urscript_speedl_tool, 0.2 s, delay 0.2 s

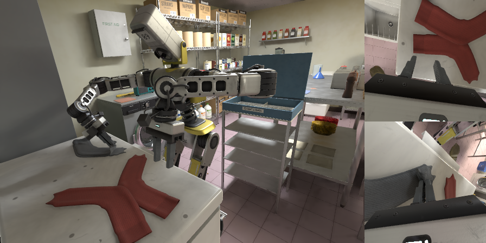R -364 370 772, 55 83 1, 83 -55 0, 4. L -74 283 457, -12 98 -13, -73 1 68, 45. Base. Camera 1266, -2 34 94, 100 6 0

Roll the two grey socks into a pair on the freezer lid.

speedl(in_tool([0.001, -0.051, -0.011, -0.45, -0.02, -0.01]), a=5) # right
rq_move(241) # right
speedl(in_tool([0.000, 0.000, 0.000, 0.00, 0.00, 0.00]), a=5) # left
rq_move(150) # left
set_base([0.000, 0.000, 0.00])
